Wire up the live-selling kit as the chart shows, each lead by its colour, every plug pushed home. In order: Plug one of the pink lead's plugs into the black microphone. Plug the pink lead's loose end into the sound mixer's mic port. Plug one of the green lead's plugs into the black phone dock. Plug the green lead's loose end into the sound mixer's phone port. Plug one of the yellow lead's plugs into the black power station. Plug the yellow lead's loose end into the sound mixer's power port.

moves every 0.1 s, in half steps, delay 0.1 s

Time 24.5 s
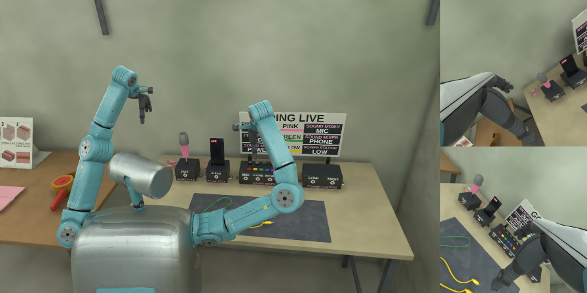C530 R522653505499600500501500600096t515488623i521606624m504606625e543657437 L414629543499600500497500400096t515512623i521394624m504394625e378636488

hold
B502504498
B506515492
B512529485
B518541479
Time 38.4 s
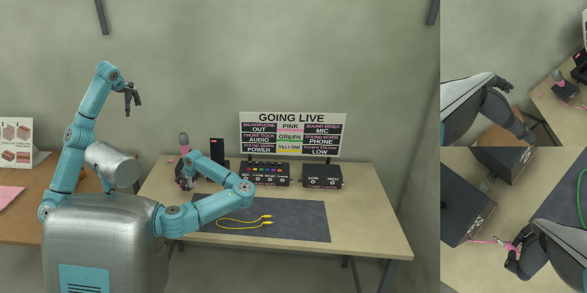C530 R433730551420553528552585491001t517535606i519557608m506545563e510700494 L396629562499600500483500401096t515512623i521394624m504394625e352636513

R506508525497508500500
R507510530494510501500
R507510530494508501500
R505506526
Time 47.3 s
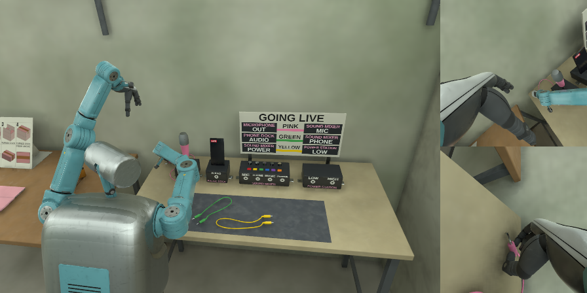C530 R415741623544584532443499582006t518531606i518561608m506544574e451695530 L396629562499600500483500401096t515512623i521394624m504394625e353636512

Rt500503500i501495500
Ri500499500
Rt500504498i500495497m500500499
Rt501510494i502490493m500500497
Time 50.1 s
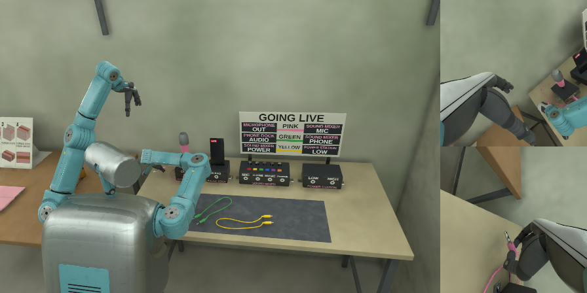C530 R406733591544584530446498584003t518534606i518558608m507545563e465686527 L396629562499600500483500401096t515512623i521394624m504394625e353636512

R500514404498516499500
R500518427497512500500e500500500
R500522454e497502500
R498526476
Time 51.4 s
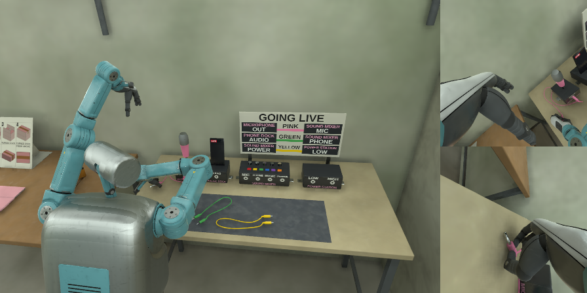C530 R406740570547585525454499589003t518534606i519558608m507545562e466689527 L396629562499600500483500401096t515512623i521394624m504394625e353636512

Rt500499500i500501500
Rt500498501i500502500
Rt500497500i500502499
Rt500496501i500503500
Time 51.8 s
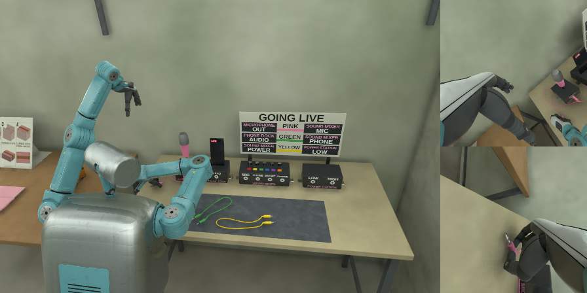C530 R406740570547585525454499589005t517533606i518560609m507545562e466689527 L396629562499600500483500401096t515512623i521394624m504394625e353636512

Rt500496500i500504500m500500501
Rt500499500m500499505
Ri499502499m500500507
Rm500500507
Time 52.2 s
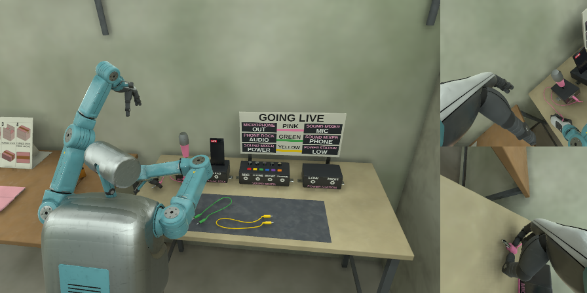C530 R406740570547585525454499589011t517528607i518563608m507544564e466689527 L396629562499600500483500401096t515512623i521394624m504394625e353636512

Rm500500506
Rm500499505
R500498500
R502494501499500504500
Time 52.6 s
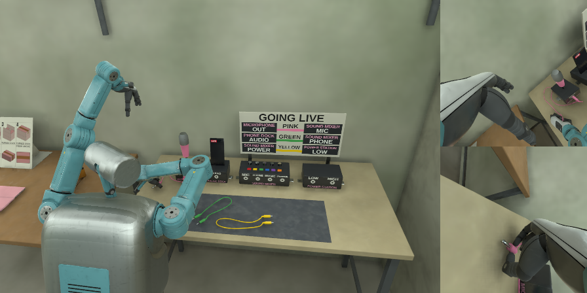C530 R406740570547585525454499589010t517529607i518564607m507544572e466689527 L396629562499600500483500401096t515512623i521394624m504394625e353636512

R503486502492498517500
R509478504482496534500m499500501
R514478505471496548500
R517488508467494556500
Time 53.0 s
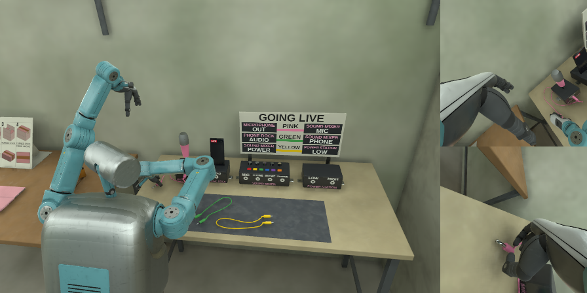C530 R406738570536591520453499588010t517529607i518564607m507543574e472689525 L396629562499600500483500401096t515512623i521394624m504394625e353636512

R516496509469494557500
R516500509473494552500e557536468
R511500509478496541500
R508500506484498528500
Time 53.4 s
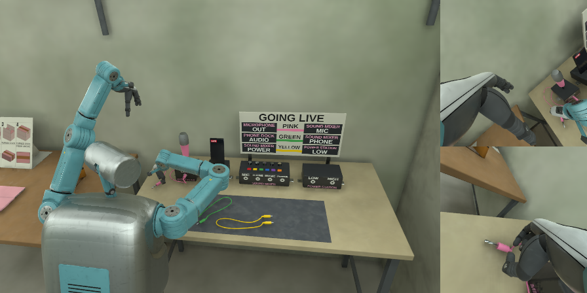C530 R408737571498600500450499587010t517529607i518564607m506543574e486697518 L396629562499600500483500401096t515512623i521394624m504394625e353636512

R503500502491498516500
R502500501
hold
hold
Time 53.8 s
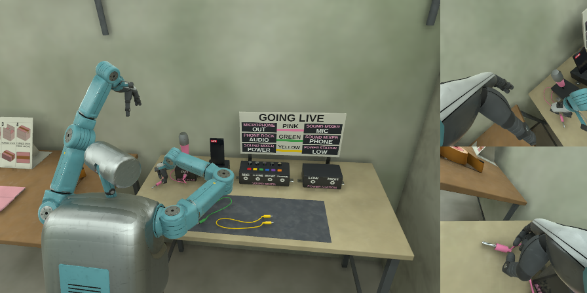C530 R408737572484598492449499586010t517529607i518564607m506543574e490700516 L396629562499600500483500401096t515512623i521394624m504394625e353636512

hold
hold
R494502498500490500500
R488506499500480500500
R484506498499476502500
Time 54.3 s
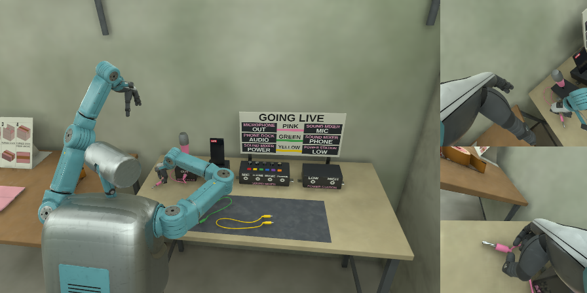C530 R408737572484598491445499583010t517529607i518564607m506543574e489700516 L396629561499600500483500401096t515512623i521394624m504394625e353636512

R484506498499476502500
R488506496500476500500
R494508495500476500500
R495508494500476500500
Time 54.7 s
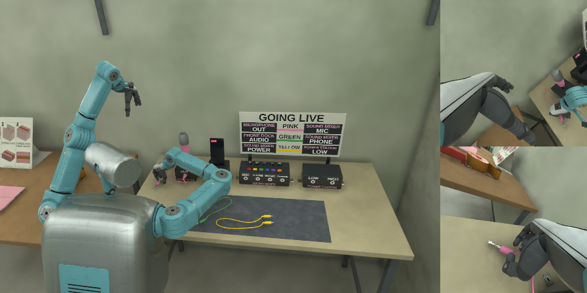C530 R405738571486598488431499573010t517529607i518564607m506543574e487702517 L396629562499600500483500401096t515512623i521394624m504394625e353636512

R495508494499478502500
R496510495499486502500
R498512499500494500500
R500512500
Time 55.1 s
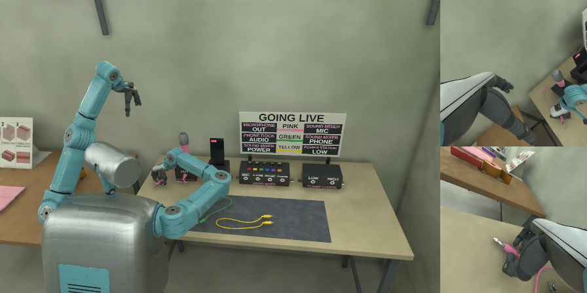C530 R404740570487598486422498563010t517529607i518564607m506543574e486704518 L396629562499600500483500401096t515512623i521394624m504394625e353636512

R500510500
hold
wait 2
Rt500505500i500495501
hold
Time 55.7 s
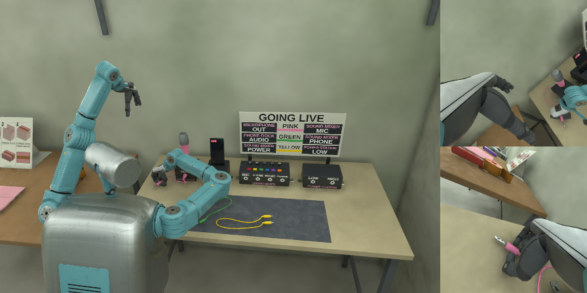C530 R404742570487598486422499563009t517529607i518564607m506543574e486705518 L396629562499600500483500401096t515512623i521394624m504394625e353636512

hold
Ri501494500
Rt501499499i501497498
Rt501505496i502492495m500500498
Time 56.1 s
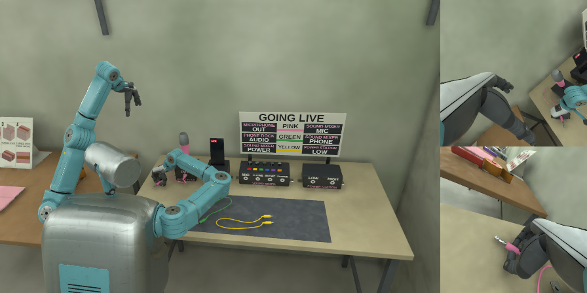C530 R404742570487598486422499563003t517534607i518560609m506543574e486705518 L396629562499600500483500401096t515512623i521394624m504394625e353636512

Rt501512493i502488492m501500497
Rt501514492i502487492
Rt502514493i503486493m500500497
Rm500500497
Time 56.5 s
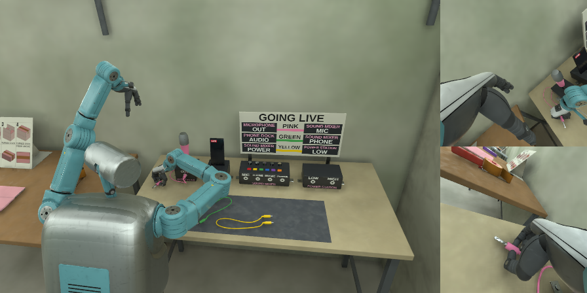C530 R404742570487598486422499563001t518535605i519557607m507543572e486705518 L396629562499600500483500401096t515512623i521394624m504394625e353636512

Rm500500497
Rm500500497
hold
R500498500i503486491m500500497
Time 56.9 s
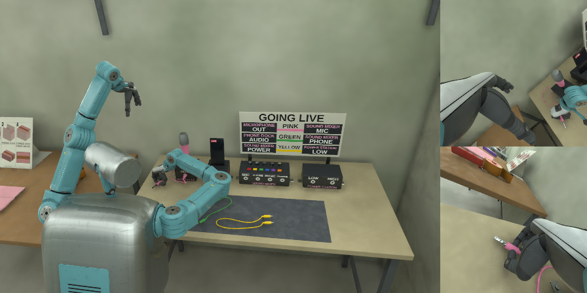C530 R404742570487598486422499563000t518535605i518557608m507543568e486705518 L396629562499600500483500401096t515512623i521394624m504394625e353636512

R500488497
R500472493500502500500m500500497e506480499
R508456483500510500500e516468492
R520446470498522499500
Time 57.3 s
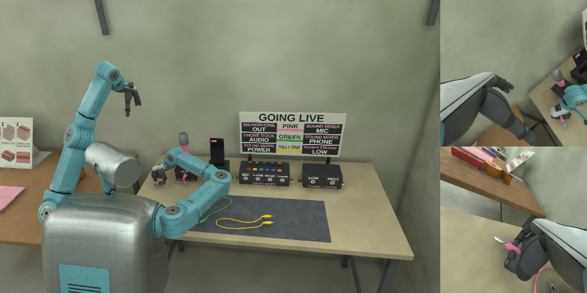C530 R404738569487598487423499564000t518535605i519557608m507543564e486703518 L396629562499600500483500401096t515512623i521394624m504394625e353636512

R544444456497546498500m500501499
R565446444495568496500
R579450440494580498500
R582454442494582498500
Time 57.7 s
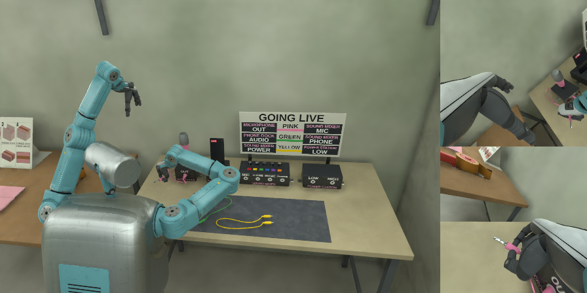C530 R415727559484598490452501588001t518535605i519557608m506544563e496695511 L396629562499600500483500401096t515512623i521394624m504394625e353636512

R590466451490580500500
R599476460486578502500e543474444
R604490466483576502500e541480443
R607498471483574502500e535488444
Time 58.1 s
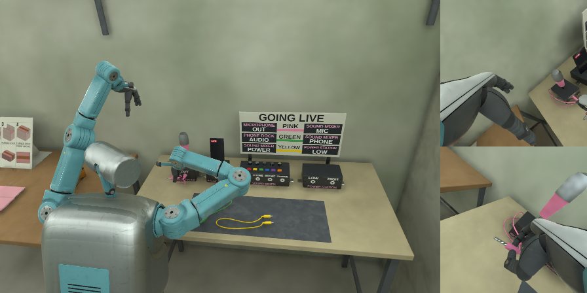C530 R434720549478597494507508599001t518535605i519557608m506544563e506688499 L396629562499600500483500401096t515512623i521394624m504394625e353636512

R609502475482572504500e533496444
R610500478484572505500
R609504480484572505500
R609504480485570506500
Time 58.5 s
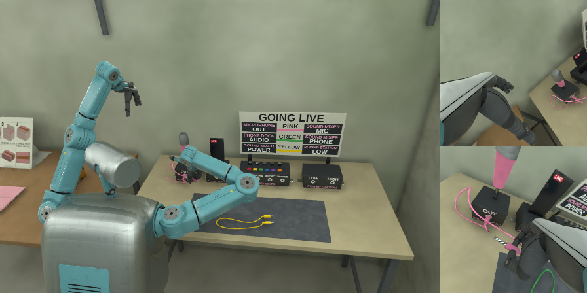C530 R456720544472596496555519581001t518535605i519557608m506544563e513687487 L396629562499600500483500401096t515512623i521394624m504394625e353636512

R606508480488566509500
R605510482493564510500
R602512485494562511500
R602512485494562511500
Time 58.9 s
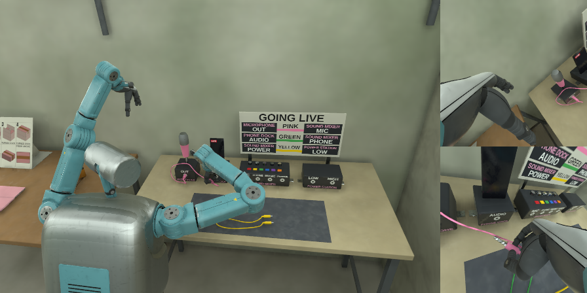C530 R478722540465594505584529546001t518535605i519557608m506544563e518690475 L396629562499600500483500401096t515512623i521394624m504394625e353636512

R599512485494562511500
R598514484494562511500
R595516487496558509500
R587520491497552508500
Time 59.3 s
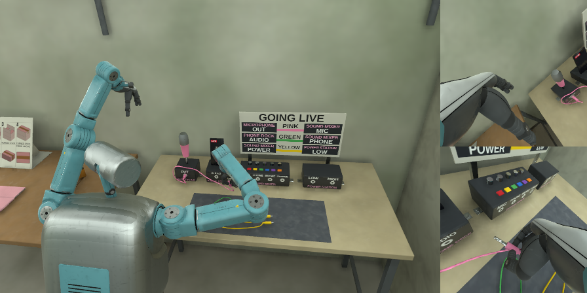C530 R498724537462591518592538504001t518535605i519557608m506544563e520692465 L396629562499600500483500401096t515512623i521394624m504394625e353636512

R564526501499532504500
R541530509500512500500
R523526510
R513516510
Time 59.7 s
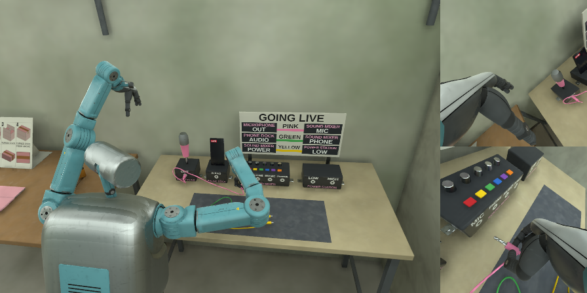C530 R511730538463590524590541486001t518535605i519557608m506544563e521694461 L396629562499600500483500401096t515512623i521394624m504394625e353636512

R505508506500500500500
hold
hold
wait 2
R503504512501502498500e500492507
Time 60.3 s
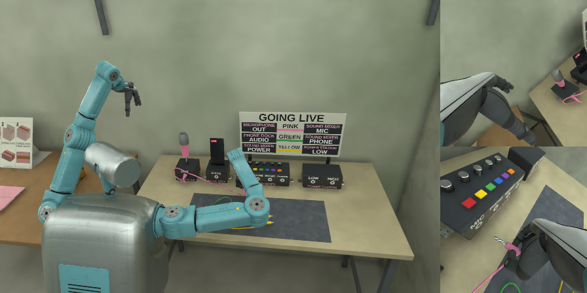C530 R512731539463590524590541486001t518535605i519557608m506544563e521694462 L396629562499600500483500401096t515512623i521394624m504394625e353636512

R506510525501506498500
R507512530500506500500
R506512532500506500500
R507506528
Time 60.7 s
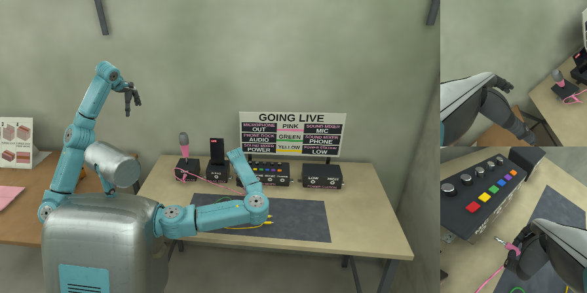C530 R513733543464590526590540483001t518535605i519557608m506544563e520693465 L396629562499600500483500401096t515512623i521394624m504394625e353636512

R503502522
R502500517
R501500511
R503500510
